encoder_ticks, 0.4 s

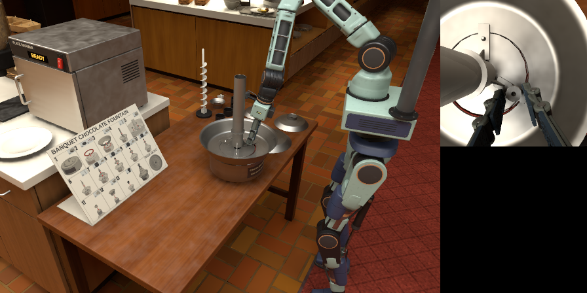R joints 15 50 28 129 69 -24 -67, 434 64 141, 22 -1 -98, -3 -100 1, 32. Torso joints 453. Base. Camera 151 1313 923, 27 -80 -54, -95 -33 1
2220,2613,2367,3517,2832,1779,1288,32,453,0,0,2048

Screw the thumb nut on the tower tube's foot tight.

2231,2612,2358,3521,2792,1806,1218,32,454,0,0,2048
